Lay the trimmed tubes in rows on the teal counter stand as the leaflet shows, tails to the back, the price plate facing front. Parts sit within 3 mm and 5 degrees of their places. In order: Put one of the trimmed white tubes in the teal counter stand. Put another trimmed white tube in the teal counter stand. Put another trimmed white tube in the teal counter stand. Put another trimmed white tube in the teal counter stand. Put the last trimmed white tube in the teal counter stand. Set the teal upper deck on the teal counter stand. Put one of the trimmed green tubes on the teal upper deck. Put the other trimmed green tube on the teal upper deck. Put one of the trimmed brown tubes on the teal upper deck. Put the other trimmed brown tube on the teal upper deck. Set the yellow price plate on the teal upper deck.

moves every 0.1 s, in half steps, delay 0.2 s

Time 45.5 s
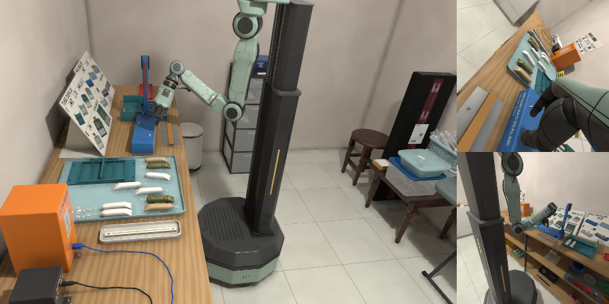C530 R429676624465594505494503400017t520531649i520582650m508552589r487548580e520658639

R508504381496500485500
R510506377496498485500
R511506375496498485500
R509514376496498485500
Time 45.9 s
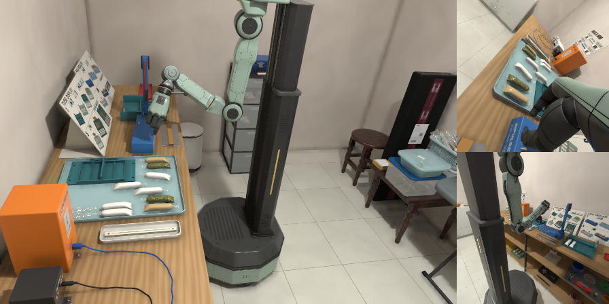C530 R431677598477597505495504400017t520531649i520582650m508552589r487548580e515658637

R503524378496500485500
R504530380494500487500
R510530383493498485500
R510532396494498487500
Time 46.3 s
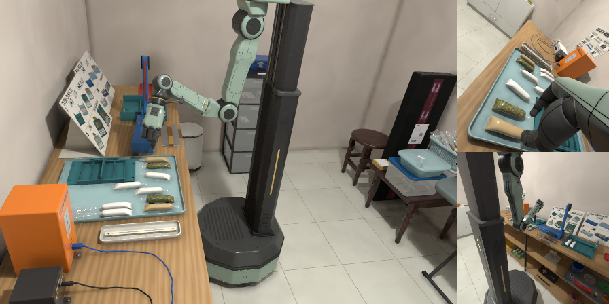C530 R433681570488599504495503400017t520531649i520582650m508552589r487548580e506656630

R507532411494500489500
R504534439495500494500
R501534473
R501526492497500500500
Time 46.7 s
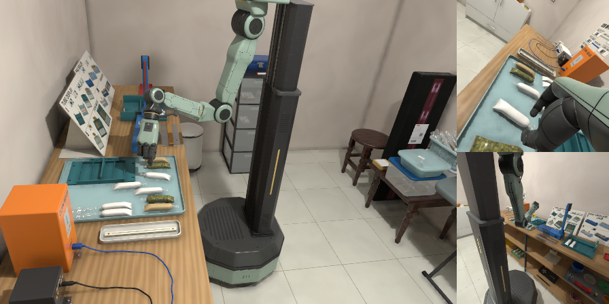C530 R435688549498600501496501400017t520531649i520582650m508552589r487548580e501654623

hold
hold
hold
R498520501
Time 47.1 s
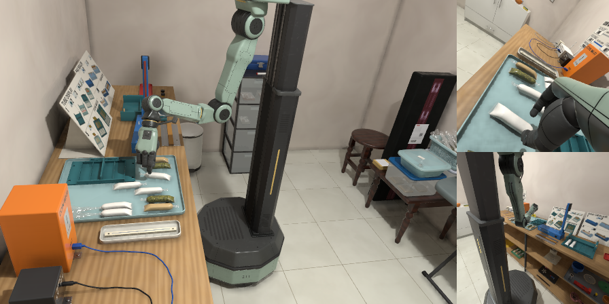C530 R435692547498600500496500400017t520531649i520582650m508552589r487548580e501654623

R497538503
R498538501
R500530500
R501516502
